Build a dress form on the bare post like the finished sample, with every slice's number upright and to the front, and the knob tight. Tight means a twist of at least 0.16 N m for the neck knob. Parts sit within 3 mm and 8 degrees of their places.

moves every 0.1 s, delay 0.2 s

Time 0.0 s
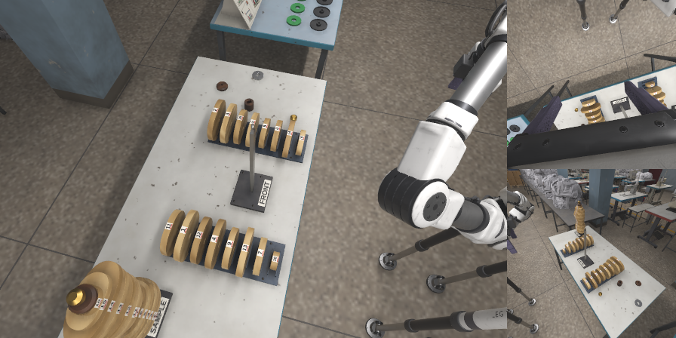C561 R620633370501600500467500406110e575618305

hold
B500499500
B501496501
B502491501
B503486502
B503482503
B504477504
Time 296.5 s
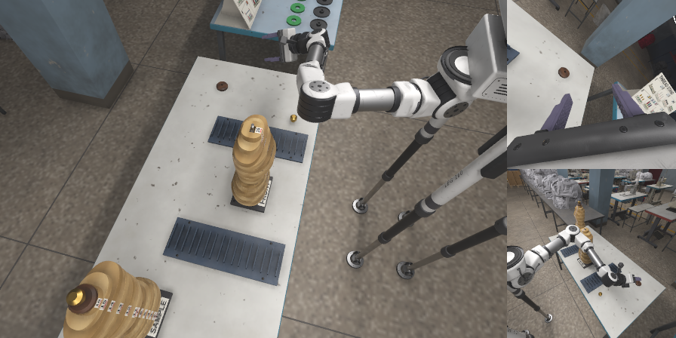C561 R511698495423549541486425564070e544646384

R474524505486511508500
R473523505486511507500
R473523504487511507500e500495512
R473524503487511507500
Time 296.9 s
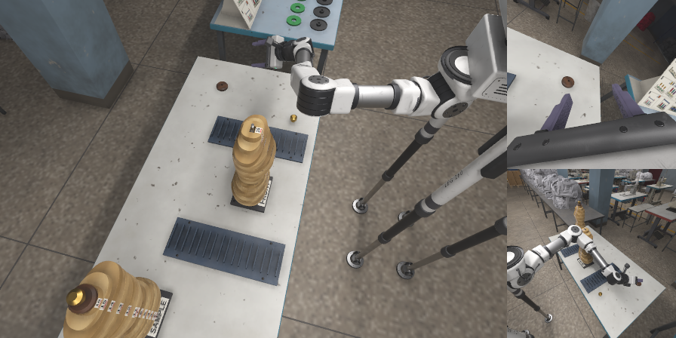C561 R500708497424549543505439579070e544645388

R473524504486511508500
R472523506486511508500
R473523506486511508500
R474523506486511507500
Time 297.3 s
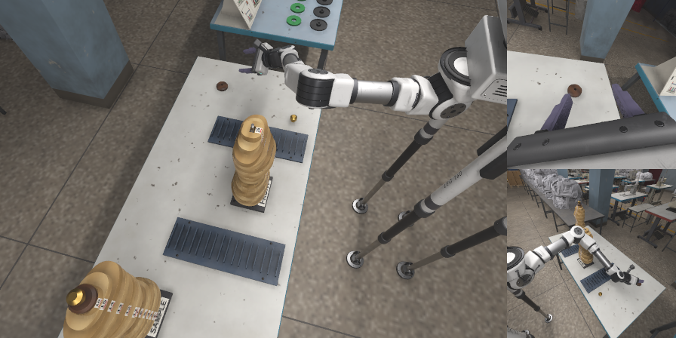C561 R490716498426550545520454586070e544644394

R475524506486511507500
R475524506486511507500
R476525506487510507500e501521516
R477524505489509507500
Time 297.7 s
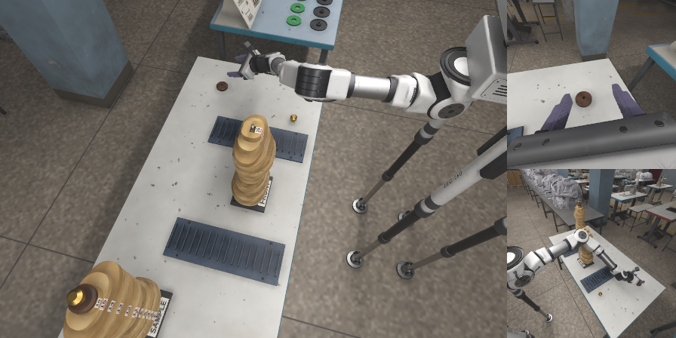C561 R478727501428552546540477589070e544646402

R481526505491507505500e503529510
R485524505493505504500e503530511
R490526505496503502500e505532506
R493526503
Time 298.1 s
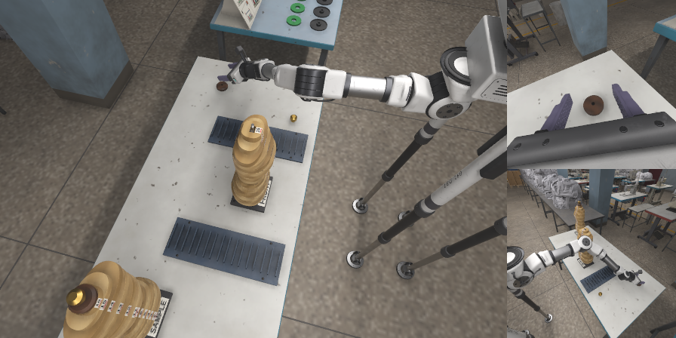C561 R469737503429553546552496585070e544655409

R494521502
R497514502
R499507501
hold
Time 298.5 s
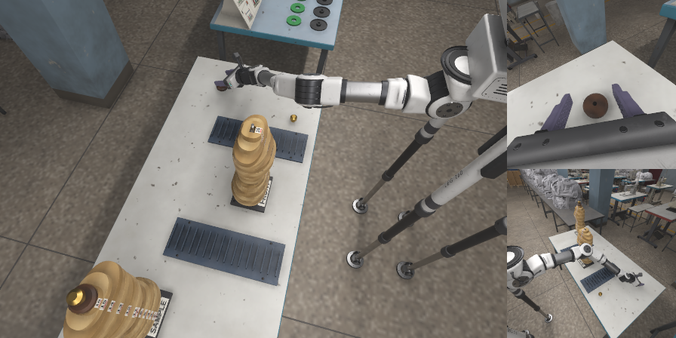C561 R465747504430554546555500584070e546666412

hold
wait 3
R500499500
hold
hold
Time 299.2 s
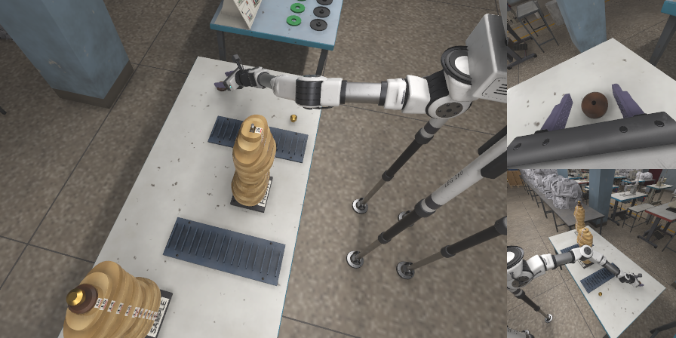C561 R465749505430554546555500584070e547668413

hold
R500504500
R499508499
R499511499
R498511499
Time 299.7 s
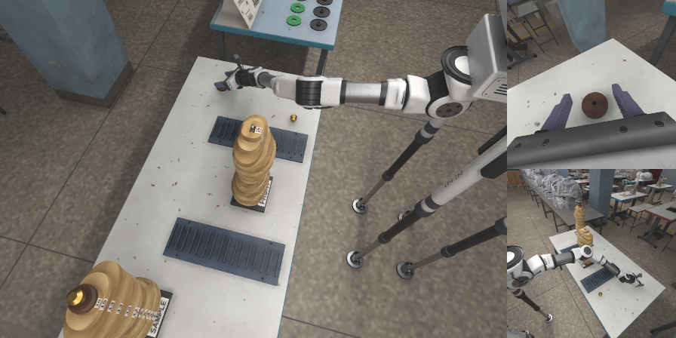C561 R465749505429554546555500584070e547668413

R500512500
R499512500
R500511501
R500509500
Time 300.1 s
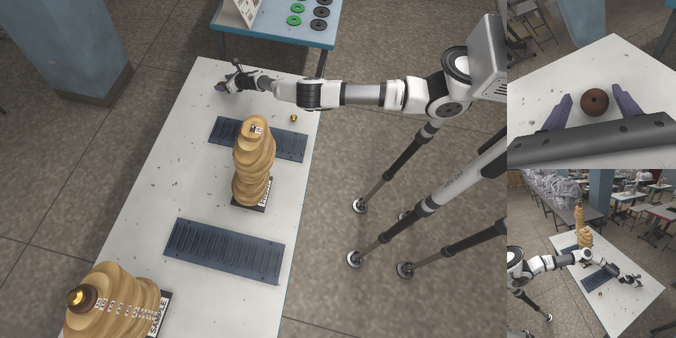C561 R464754504430554546555500584070e548672414

R500505500
hold
hold
R500500500500500500460
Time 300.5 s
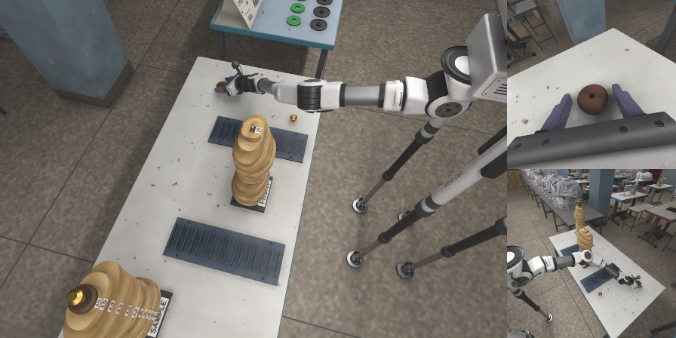C561 R464757504430554546555500584070e549675415

R500500500500500500460
R500500500500500500460
hold
R500500500500500500460
R500500500500500500460
R500500500500500500490
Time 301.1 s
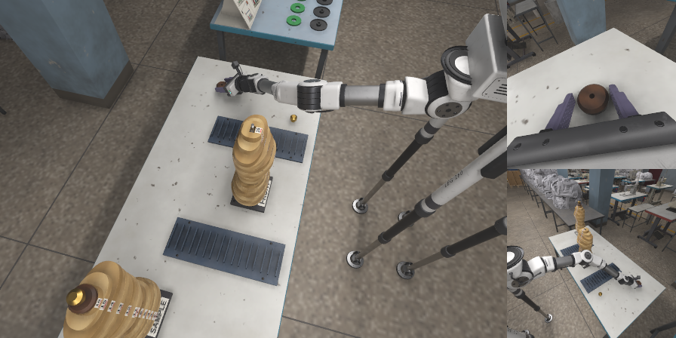C561 R464757504430554546555500584054e549675415

R500500500500500500490
R500500500500500500490
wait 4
R500495500
R500490500
R499483500
R500478500
